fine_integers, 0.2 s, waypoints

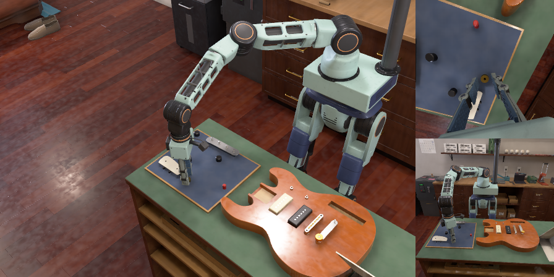R 654 -189 882, -1 0 -100, 84 54 0, 36. Base. Camera 1390 715 2097, -51 -54 -67, -68 73 -7
65440,-18908,88244,-14993,-27544,32,3609,0,0,0

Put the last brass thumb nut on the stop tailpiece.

65462,-18881,87462,-15067,-27517,-14,3610,35,34,-2
